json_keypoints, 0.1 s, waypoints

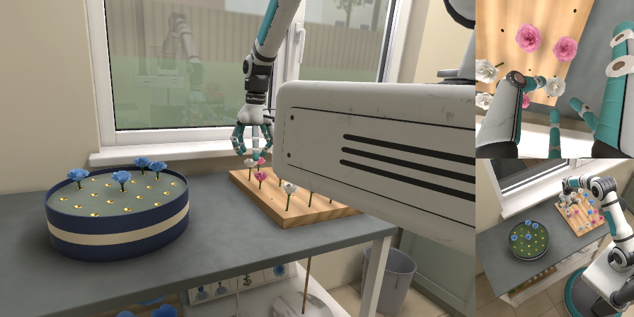R 646 -185 130, 3 1 -100, 80 60 3, 56, tips 0 -36 146, 112 -37 129, 21 29 146, -21 29 146, -113 -37 129. Base. Camera 8 370 347, 76 -59 -28, -61 -79 3
{"arm": {"points": [642.6, -186.0, 250.3, 615.7, -207.4, 129.2, 676.2, -162.0, 131.4], "thumb": [0.0, -36.3, 146.4], "index": [112.5, -36.6, 129.1], "middle": [21.3, 28.7, 146.4], "ring": [-20.8, 28.8, 146.1], "little": [-112.8, -36.5, 129.3]}, "base": [0.0, 0.0, 0.000]}

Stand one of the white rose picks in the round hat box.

{"arm": {"points": [643.1, -185.4, 225.6, 616.5, -207.1, 104.5, 677.0, -161.7, 106.8], "thumb": [0.0, -35.8, 146.3], "index": [112.1, -36.4, 129.7], "middle": [21.0, 28.7, 146.3], "ring": [-20.0, 28.1, 146.4], "little": [-112.1, -36.9, 129.3]}, "base": [-0.4, 0.0, 0.000]}
